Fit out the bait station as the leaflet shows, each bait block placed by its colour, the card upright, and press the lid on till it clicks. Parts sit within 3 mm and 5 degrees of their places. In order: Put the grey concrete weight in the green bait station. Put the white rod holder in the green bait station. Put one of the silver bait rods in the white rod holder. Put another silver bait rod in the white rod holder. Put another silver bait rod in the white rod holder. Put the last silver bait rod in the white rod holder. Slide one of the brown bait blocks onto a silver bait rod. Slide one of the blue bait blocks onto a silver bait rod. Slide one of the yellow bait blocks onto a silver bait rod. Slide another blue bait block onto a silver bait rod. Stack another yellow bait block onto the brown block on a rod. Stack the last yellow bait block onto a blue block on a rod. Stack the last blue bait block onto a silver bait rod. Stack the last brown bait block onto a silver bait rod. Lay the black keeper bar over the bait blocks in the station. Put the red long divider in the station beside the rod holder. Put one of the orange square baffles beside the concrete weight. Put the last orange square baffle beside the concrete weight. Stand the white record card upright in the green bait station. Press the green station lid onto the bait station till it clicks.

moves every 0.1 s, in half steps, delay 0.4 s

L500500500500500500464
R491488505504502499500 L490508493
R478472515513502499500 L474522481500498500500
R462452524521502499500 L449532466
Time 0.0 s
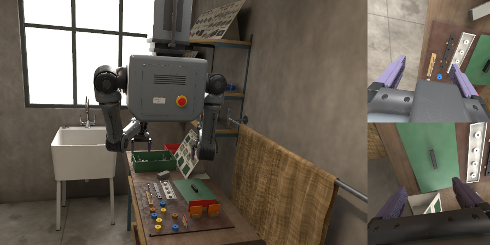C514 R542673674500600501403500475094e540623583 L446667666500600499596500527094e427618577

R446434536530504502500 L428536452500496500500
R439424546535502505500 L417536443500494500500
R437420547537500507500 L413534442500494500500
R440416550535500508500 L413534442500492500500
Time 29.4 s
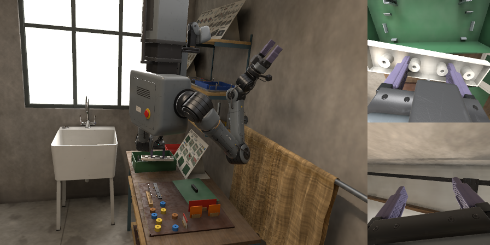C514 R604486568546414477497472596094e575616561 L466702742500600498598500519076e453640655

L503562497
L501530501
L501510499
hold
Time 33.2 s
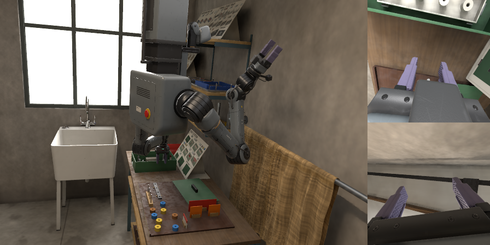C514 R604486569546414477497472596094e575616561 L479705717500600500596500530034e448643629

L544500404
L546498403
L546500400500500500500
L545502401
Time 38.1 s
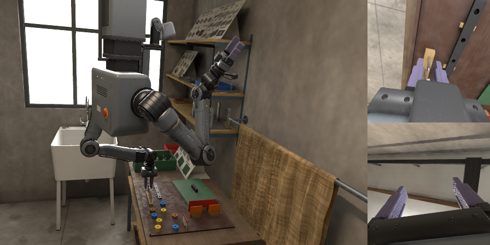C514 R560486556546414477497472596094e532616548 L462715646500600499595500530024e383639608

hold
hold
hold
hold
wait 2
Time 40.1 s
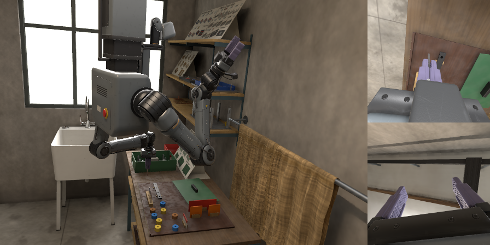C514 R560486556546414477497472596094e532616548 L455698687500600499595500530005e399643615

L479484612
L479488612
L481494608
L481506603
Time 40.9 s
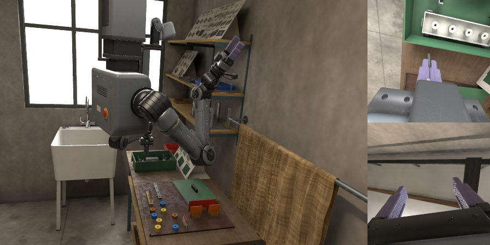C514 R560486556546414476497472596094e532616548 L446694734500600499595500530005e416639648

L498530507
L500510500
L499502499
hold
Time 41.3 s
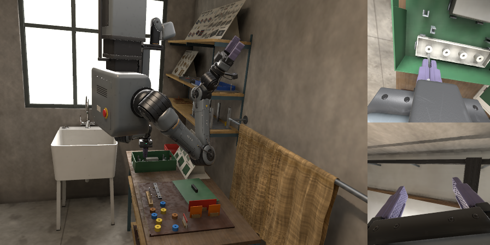C514 R560486556546414476497472596094e532616548 L444706745500600499595500530005e419634658

hold
hold
L500510500
L499518499
L497520497
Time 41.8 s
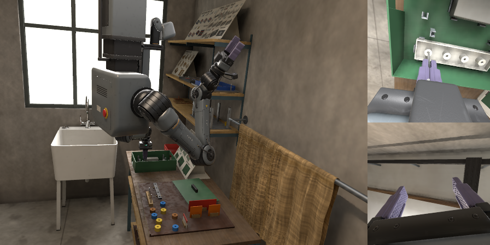C514 R560486556546414477497472596094e532616548 L444708745500600499595500530005e419634659

L500520497
L501522499
L500524500
L499514499
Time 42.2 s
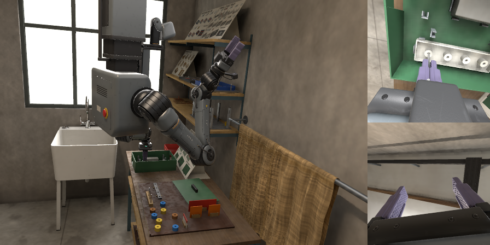C514 R560486556546414477497472596094e532616548 L443712745500600499595500530005e420633659

L500504500
hold
hold
L500504497500502500514
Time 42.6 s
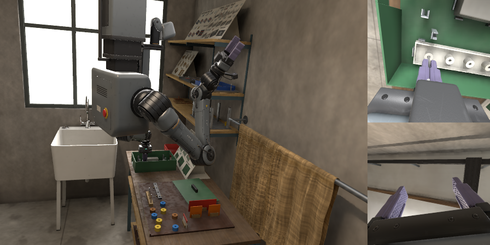C514 R560486556546414476497472596094e532616548 L443715745500600499595500530005e420633661

L500504497500502500512
L500504497500500500500
hold
hold
hold
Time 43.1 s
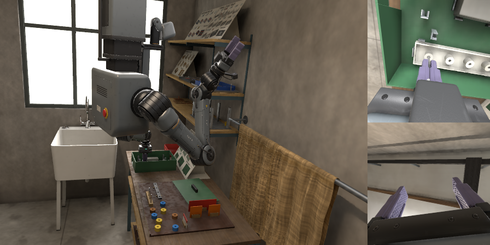C514 R560486556546414476497472596094e532616548 L443715745500600499595500530005e420633661

hold
hold
hold
hold
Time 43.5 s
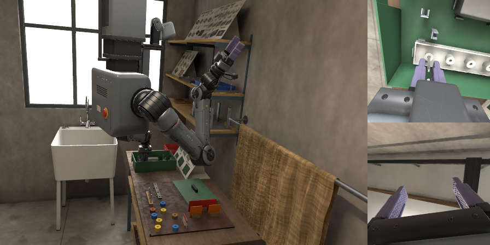C514 R560486556546414477497472596094e532616548 L443716744500600499595500530017e420633660

L500474500
L500450494500500500507
L505440470
L513444438
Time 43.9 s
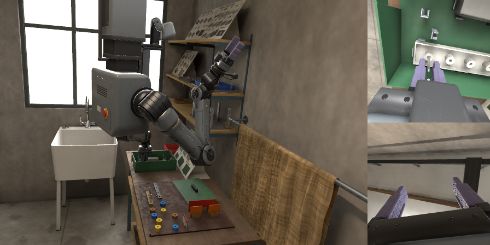C514 R560486556546414477497472596094e532616548 L443716744500600499595500530017e420633660

L520464410
L521488396
L519500389
L518504387
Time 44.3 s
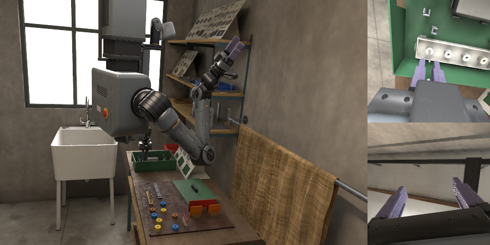C514 R560486556546414476497472596094e532616548 L444705740500600500595500530017e418637651

L521504390
L522502392
L521498393
L516498394
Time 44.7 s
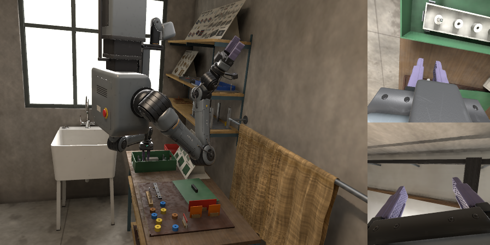C514 R560486556546414477497472596094e532616548 L449702718500600500595500530024e411643632

L518498393
L524498390
L524498393
L522500397
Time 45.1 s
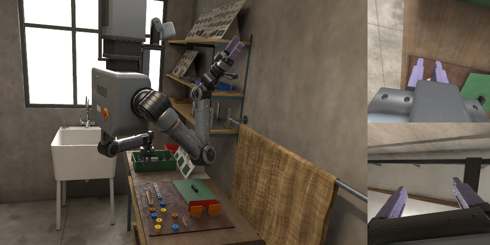C514 R560486556546414477497472596094e532616548 L453702694500600500595500530024e401643617

L522500397
L525502398
L525502395
L522504397
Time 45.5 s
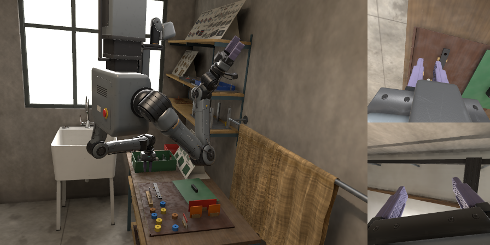C514 R560486556546414477497472596094e532616548 L458701670500600500595500530024e388640610

L516512420
L512516448
L507510475
hold
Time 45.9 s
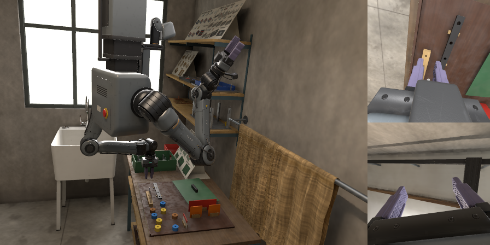C514 R560486556546414476497472596094e532616548 L462701649500600500595500530024e380639614

hold
hold
L501512501
L501526504500498500500
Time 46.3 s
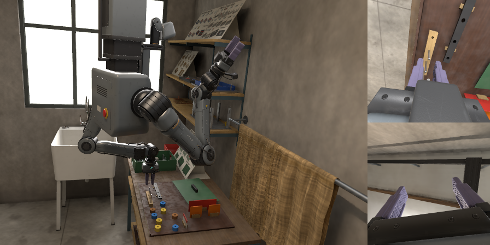C514 R560486556546414476497472596094e532616548 L465704636500600500595500530024e378638618

L500538503
L499544501
L497538500
L500526500e502498487
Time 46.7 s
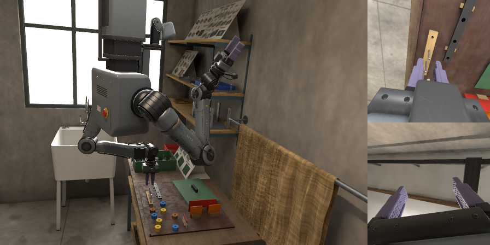C514 R560486556546414476497472596094e532616548 L465706637500600499595500530024e379638615

L500514500e497498497
hold
hold
L501498501500500500476
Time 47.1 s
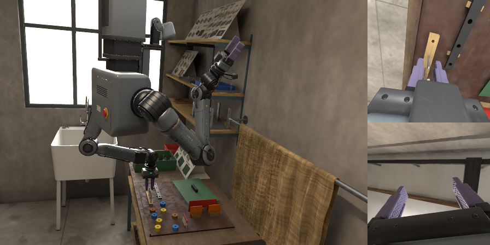C514 R560486556546414477497472596094e532616548 L464714637500600499595500531024e381638611

hold
L500500500
hold
hold
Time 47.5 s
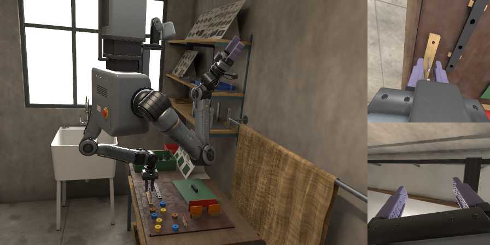C514 R560486556546414477497472596094e531616548 L464715637500600499595500531024e381638611

hold
hold
hold
L500478500
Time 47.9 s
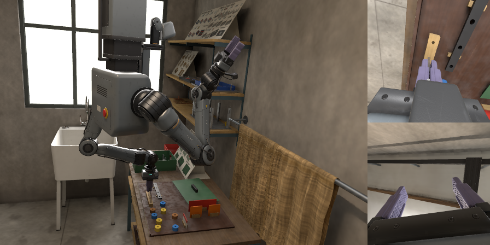C514 R560486556546414477497472596094e531616548 L464715637500600499595500531005e381638611

L500456503
L491442522
L482440542
L471456568500498500500
L464474588
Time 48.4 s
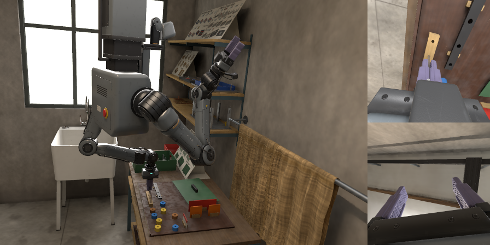C514 R560486556546414477497472596094e532616548 L464711637500600499595500531005e380638613

L460486595500498500500
L455490599501496501500
L451490597501496501500
L448490597
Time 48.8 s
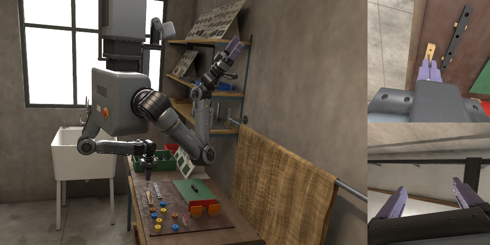C514 R560486556546414477497472596094e532616548 L460701649500600499595500532005e378637612

L450492593500496500500
L453492590
L451492592501496501500
L447492593501496501500
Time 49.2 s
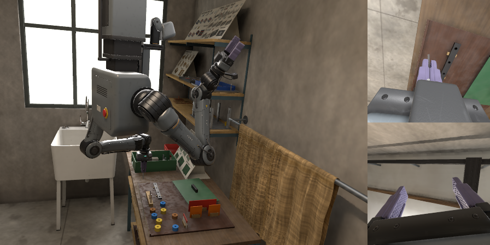C514 R560486556546414477497472596094e532616548 L448698673501600499594500534005e389639604

L444492593503496500500
L443494589501496501500
L439496587501496501500
L436496587501494501500
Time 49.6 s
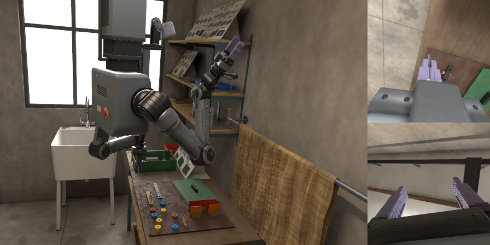C514 R560486556546414477497472596094e531616548 L437697693501600499593500537005e399642610

L438496586
L436494587500496500500
L435488585
L433484581501496501500
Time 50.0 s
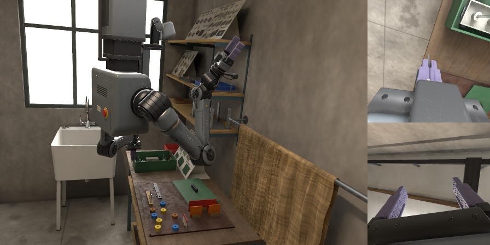C514 R560486556546414477497472596094e531616548 L423696712500600499592500540005e405643623

L432482577501496501500
L432482577
L432484577500498500500
L434488570501496501500
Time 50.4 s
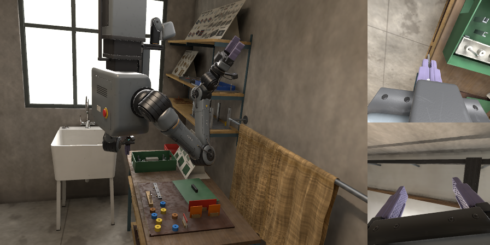C514 R560486556546414477497472596094e531616548 L409693731500600499590500543005e406641640

L444500552
L464514531
L484514512
hold
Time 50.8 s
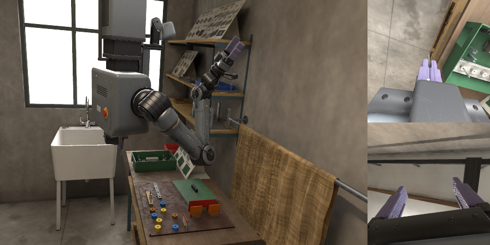C514 R560486556546414477497472596094e532616548 L394690748500600499590500545005e403635657

L500502500
hold
hold
B502499500
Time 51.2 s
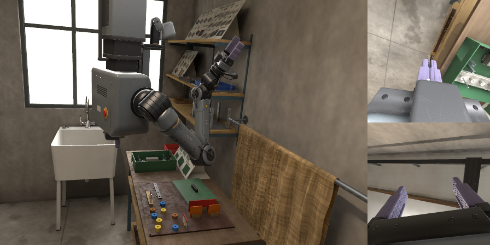C514 R560486556546414477497472596094e532616548 L389692752500600499589500545005e402633661

B510497500
B522492500
B532489500
B532488500
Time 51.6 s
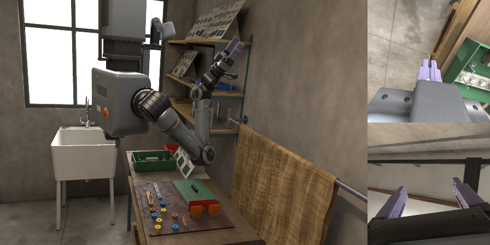C514 R561486556546414477497472596094e532616548 L389692752500600499589500545005e402633661

B523492501
B509497498
B500500488
B497501472
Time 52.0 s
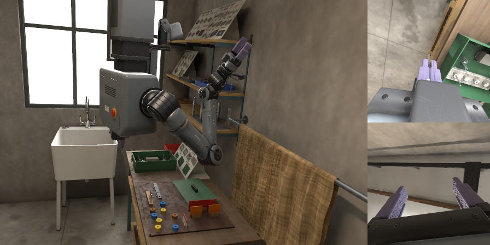C514 R573486559546414476497472596094e544616551 L402692755500600499589500545005e414633665

L504500499 B499500457
B500500445
B500500437
B500500433
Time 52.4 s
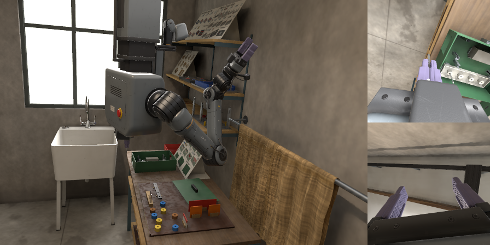C514 R574486555545414475501472596094e545616548 L411692757500600499591500541005e420633666

B500500433
B500500438
B500500446
B500500459
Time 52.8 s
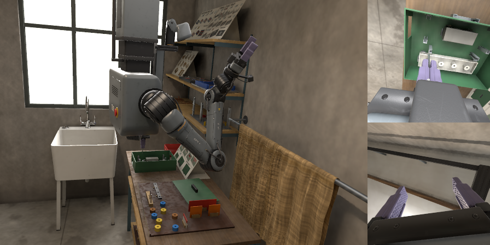C514 R570486535541414468516472595094e542616535 L441692761500600499597501526005e433633669

B500500474
B500500489
hold
hold
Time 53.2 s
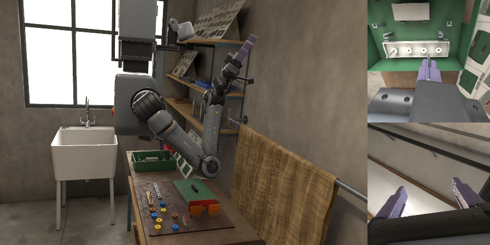C514 R562486512534414461534472590094e532616515 L479692758499600499600501507005e456633670

hold
hold
L503520500
L504542499
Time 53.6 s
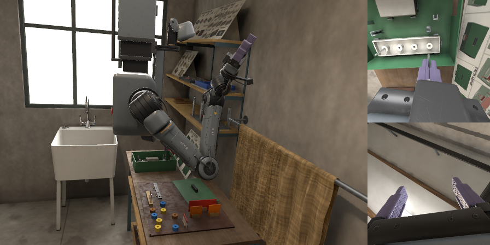C514 R560486510533414460536472589094e531616514 L482692758500600499600500505005e458633670

L503562500
L499572501
L499562501
L501542499
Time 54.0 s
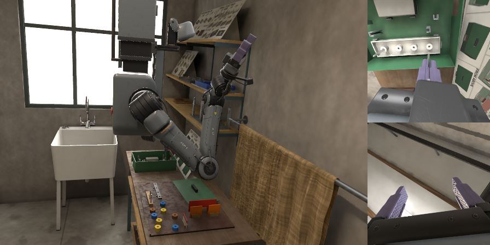C514 R561486510533414460536472589094e531616514 L483697757500600499600500505005e458633670

L501530499
L499526499
L500522500
L501520501
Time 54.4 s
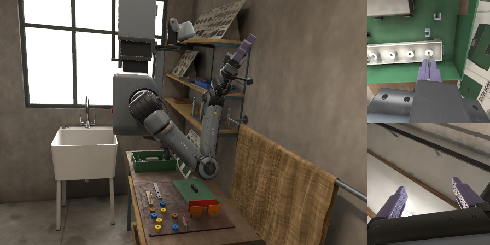C514 R560486510533414460536472589094e531616514 L483710757500600499600500505005e460631672

L501512501
L500504500
hold
hold
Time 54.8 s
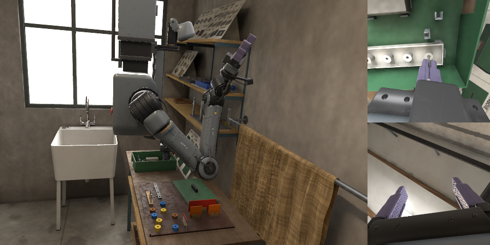C514 R560486510533414460536472589094e531616514 L483715757500600499600500505005e460630674

L500504500500500500514
L500504500500500500512
hold
hold
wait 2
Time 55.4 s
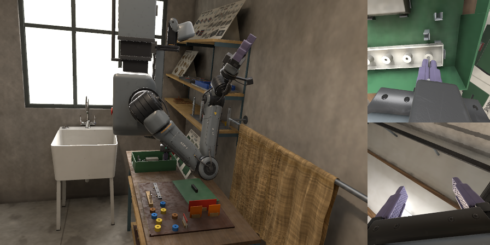C514 R560486510533414460536472589094e531616514 L483715758500600499600500505005e461630675

hold
hold
hold
hold
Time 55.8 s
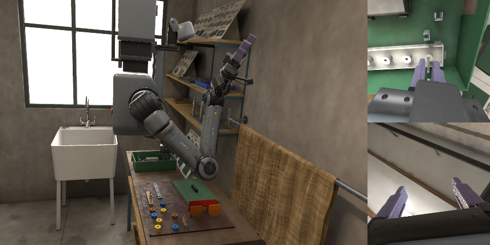C514 R560486510533414460536472589094e531616514 L483716758500600499600500505017e461630674

L497500500
hold
hold
hold
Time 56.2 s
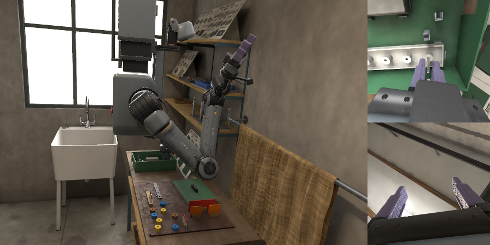C514 R560486510533414460536472589094e531616514 L483716758500600499600500505017e461630674

L501478499
L502452496
L508440479
L514442457500498500507
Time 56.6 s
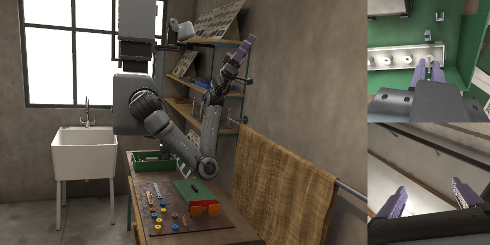C514 R560486510533414460536472589094e531616514 L482716758500600499600500505017e460630674

L521462429500496500500
L526486408500496500500
L528500398499494501500
L529502396499494501500
